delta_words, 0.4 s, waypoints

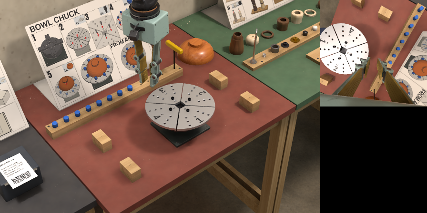R -64 1059 1371, 1 100 -1, -83 1 56, 29. Camera 1192, -2 65 76, 100 3 0

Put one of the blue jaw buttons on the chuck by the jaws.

R left 62 down 35 away 59 tipaway 1 cw 17 tipleft 1
